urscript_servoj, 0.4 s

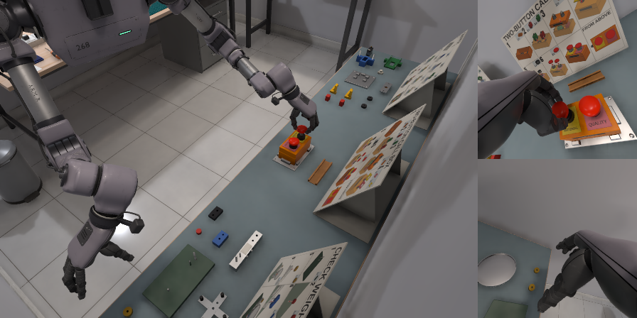R joints 28 1 97 140 111 -110, 562 -289 1039, 11 -1 -99, 5 -100 2, 96, tips 15 -12 123, 26 105 124, 5 106 125, -16 106 122, -40 102 103. L joints -15 39 104 11 -58 47, 412 502 918, 0 0 -100, -87 -50 0, 31, tips 15 -23 124, 22 -68 125, 5 -70 125, -12 -42 56, -28 -40 51. Torso joints 576. Base. Camera 988 -228 1720, -55 41 -73, 62 79 -2
servoj([0.4871, 0.0216, 1.7010, 2.4505, 1.9394, -1.9285]) # right
rq_move(0) # right
set_thumb([0.015, -0.012, 0.123]) # right
set_index([0.026, 0.105, 0.124]) # right
set_middle([0.005, 0.106, 0.125]) # right
set_ring([-0.016, 0.106, 0.122]) # right
set_little([-0.040, 0.102, 0.103]) # right
servoj([-0.2702, 0.6730, 1.8220, 0.1833, -1.0189, 0.8275]) # left
rq_move(172) # left
set_thumb([0.015, -0.023, 0.124]) # left
set_index([0.022, -0.068, 0.125]) # left
set_middle([0.005, -0.070, 0.125]) # left
set_ring([-0.012, -0.042, 0.056]) # left
set_little([-0.028, -0.040, 0.051]) # left
set_torso([0.576])
set_base([0.000, 0.000, 0.0000])

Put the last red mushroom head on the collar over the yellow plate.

servoj([-0.2602, 0.6474, 1.7935, 0.1686, -1.0006, 0.8088]) # left
rq_move(212) # left
set_thumb([0.018, -0.054, 0.114]) # left
set_index([0.021, -0.053, 0.121]) # left
set_middle([0.005, -0.054, 0.120]) # left
set_little([-0.027, -0.039, 0.052]) # left
